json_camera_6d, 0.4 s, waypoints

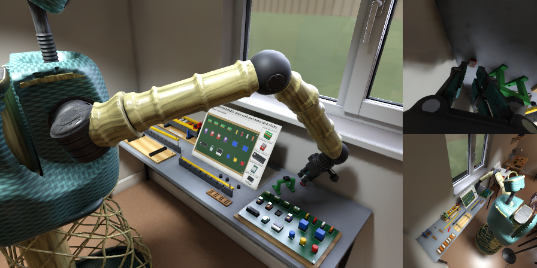R 459 184 1193, -14 50 85, -91 26 -31, 22. Base. Camera 1515, -1 -88 -47
{"arm": {"position": [0.459, 0.184, 1.193], "rotation": [0.380, 0.822, -0.424, -0.915, 0.265, -0.305], "gripper": 0.022}, "base": [0.000, 0.000, 0.000]}

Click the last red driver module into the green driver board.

{"arm": {"position": [0.457, 0.195, 1.212], "rotation": [0.380, 0.822, -0.424, -0.915, 0.266, -0.304], "gripper": 0.022}, "base": [0.000, 0.000, 0.000]}
